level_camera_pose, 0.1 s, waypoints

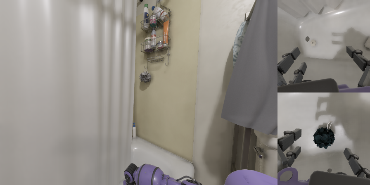R -47 770 522, -1 100 6, 94 -1 34, 128. L -317 661 122, -55 83 0, 47 31 82, 128. Head -50 5. Camera 1024, 0 9 100, 100 0 0
R488693380499600506594499534128 L421665280445583500547531582128 E500500

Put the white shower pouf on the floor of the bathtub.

R489675381499600505594499534128 L421665280444583501547531582128 E502503
